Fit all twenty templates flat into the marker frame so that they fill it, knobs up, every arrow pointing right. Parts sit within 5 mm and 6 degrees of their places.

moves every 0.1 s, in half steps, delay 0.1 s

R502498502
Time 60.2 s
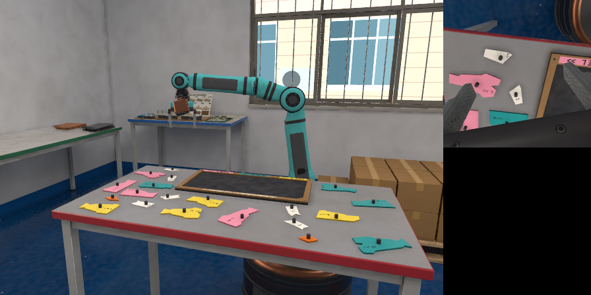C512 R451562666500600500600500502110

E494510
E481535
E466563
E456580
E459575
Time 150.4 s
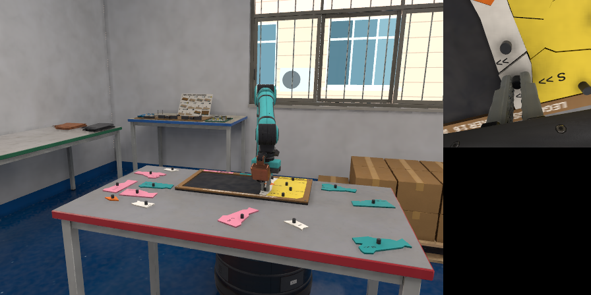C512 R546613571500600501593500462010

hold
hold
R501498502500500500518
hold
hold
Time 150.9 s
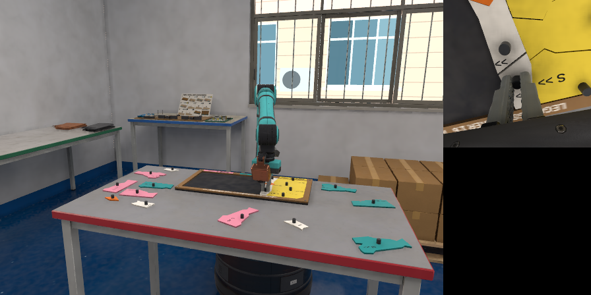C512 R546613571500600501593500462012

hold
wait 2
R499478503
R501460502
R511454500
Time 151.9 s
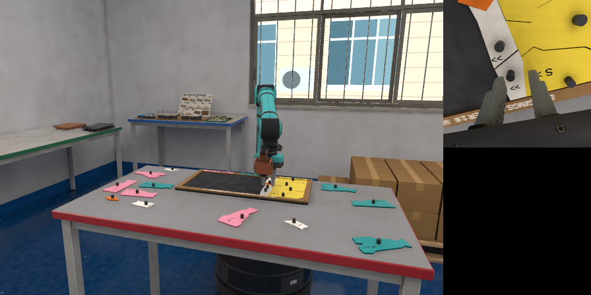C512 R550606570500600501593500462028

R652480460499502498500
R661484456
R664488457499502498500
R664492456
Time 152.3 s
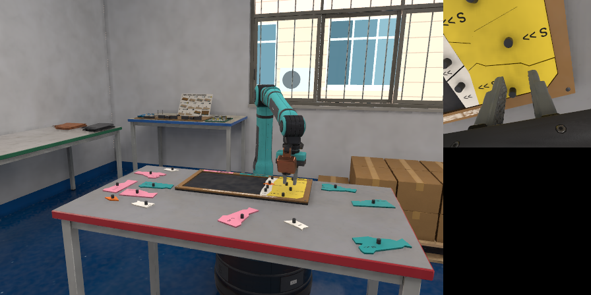C512 R572603563500600501592501462028

R664496456
R664498456
R665500455499502498500
R666504457
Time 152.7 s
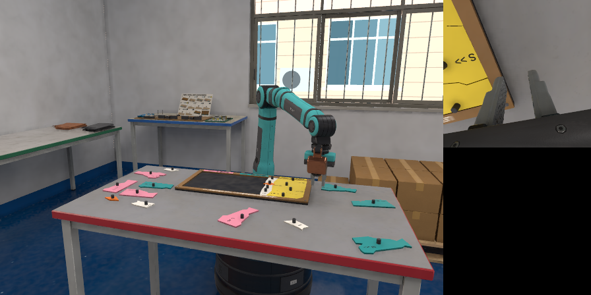C512 R598602556499600500592501461028

R664506457
R655510460
R642512461
R621514468
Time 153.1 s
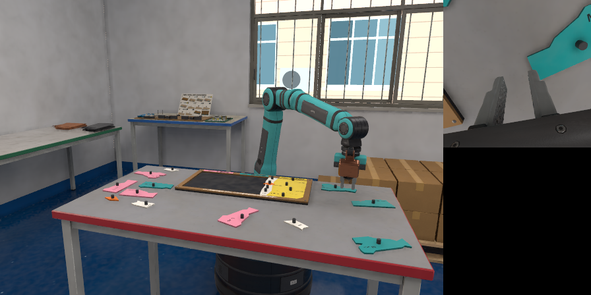C512 R625603549499600500592501461028

R596516474
R565514483
R537512491499502498500
R518506497
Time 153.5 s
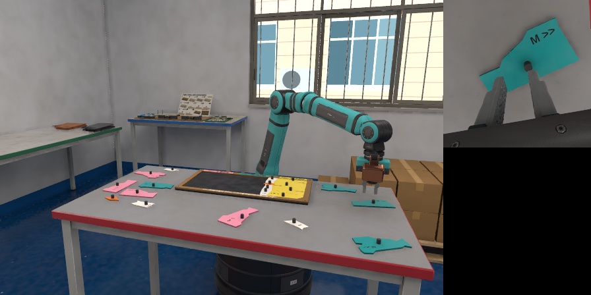C512 R642606544499600500592501461028

R506504499
hold
hold
hold
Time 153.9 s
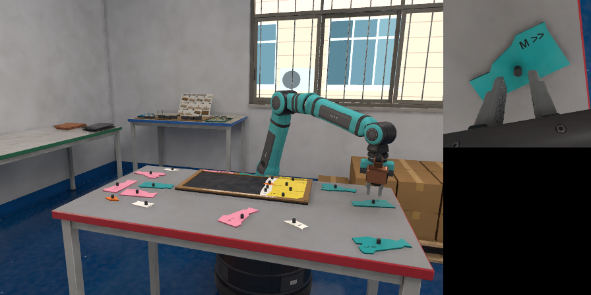C512 R644607543500600500592500460028

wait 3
R497496503
hold
hold
R501516502
R501536502
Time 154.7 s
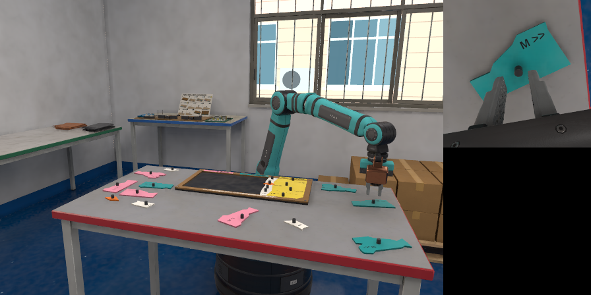C512 R644607543500600500592500460028

R501546502
R500538500
R499520503
R499508503
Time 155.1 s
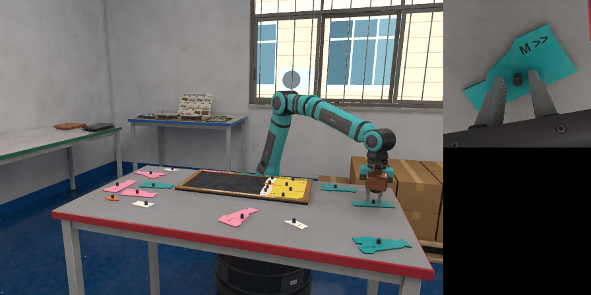C512 R644614543500600500592500460028

hold
hold
R498496501500500500472
hold
hold
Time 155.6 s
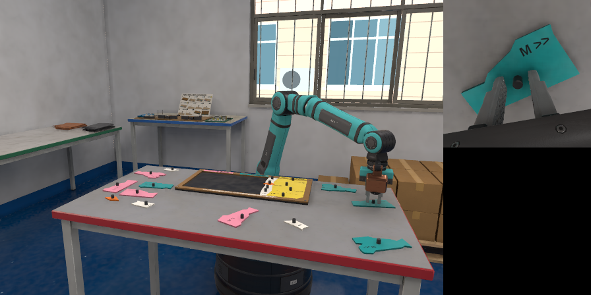C512 R644615543500600500592500460027

hold
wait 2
R499466503
R497440503500498500500
R489434509500492500500
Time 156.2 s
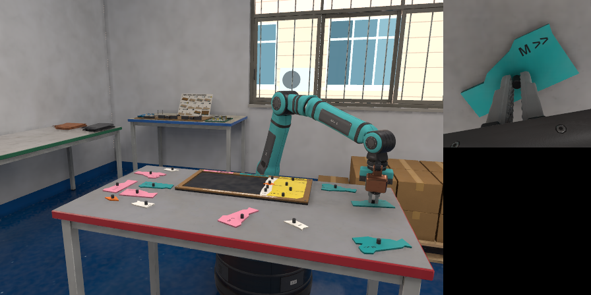C512 R644614543500600500592500460011

R474448520500480500500
R442466542500456500500
R409472564500430500500
R380474583500410500500
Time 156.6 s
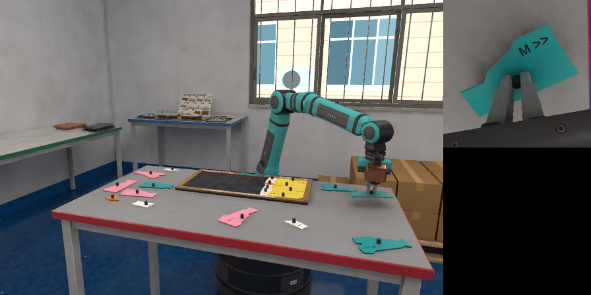C512 R641606545500600500595500469011

R365478595500396500500
R358484598500392500500
R355486599500388500500
R355488601500388500500
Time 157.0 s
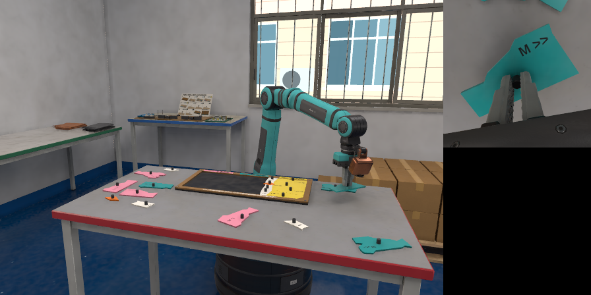C512 R621602559500600500598500522011

R356490600500388500500
R355494601500388500500
R355496601499388502500
R354498601500388503500
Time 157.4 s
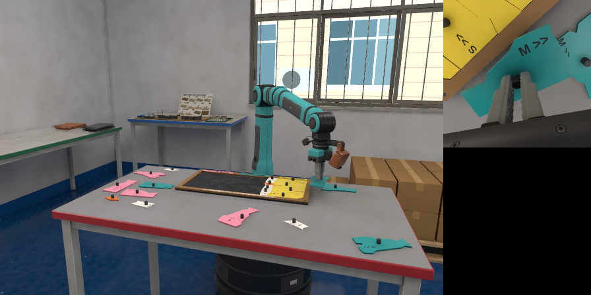C512 R598601574501600500567499575011

R355498600499390503500
R356500599501390502500
R358502598501392502500
R362504596500392502500
